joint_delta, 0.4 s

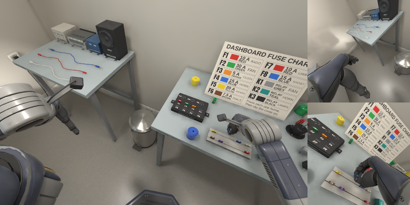R joints 78 37 -88 114 14 -82 41, 458 -279 63, 2 0 -100, 95 -31 2, 0, tips 15 39 124, 24 54 125, 7 54 125, -10 40 61, -21 40 55. L joints 92 85 -68 144 66 -110 97, 302 336 234, 8 -5 -100, -58 -82 0, 96, tips 15 12 123, 21 -106 124, 4 -106 125, -13 -107 122, -28 -104 102. Torso joints 570. Base. Camera 106 13 626, 63 11 -77, 17 -99 0

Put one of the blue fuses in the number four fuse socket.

R220571623380500458614499t501511496i499495498m499495498r500500497l500501497 L501500502501502500499500
